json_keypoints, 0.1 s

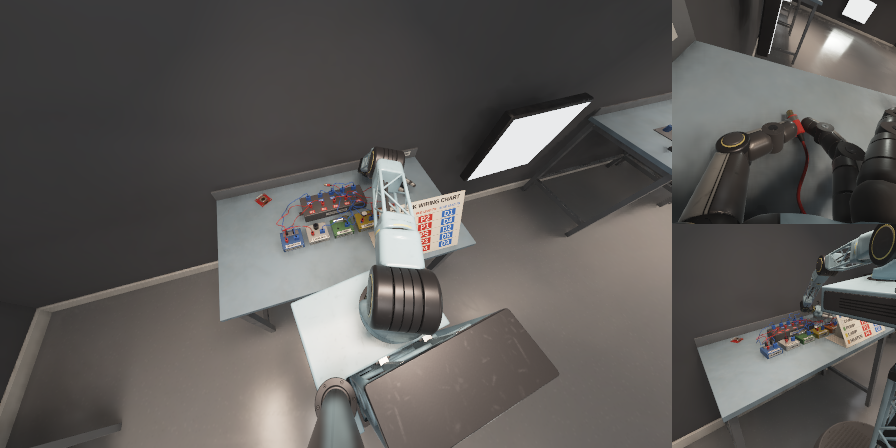R 736 -587 869, -25 -85 -47, -96 15 25, 6, tips 0 5 165, 30 125 157, 0 34 181, -30 125 157. Camera 4 176 1898, 49 -21 -85, -40 -92 0
{"arm": {"points": [766.0, -485.6, 924.8, 747.9, -589.2, 865.6, 723.5, -585.5, 872.1], "thumb": [0.0, 4.9, 165.0], "index": [30.3, 125.2, 156.6], "middle": [0.0, 33.8, 181.0], "ring": [-30.3, 124.8, 156.9]}}

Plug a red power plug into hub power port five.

{"arm": {"points": [766.0, -485.6, 924.8, 745.3, -588.8, 866.3, 726.1, -585.9, 871.4], "thumb": [0.0, 8.5, 161.0], "index": [30.3, 126.7, 155.0], "middle": [0.0, 20.1, 178.2], "ring": [-30.3, 127.3, 154.3]}}
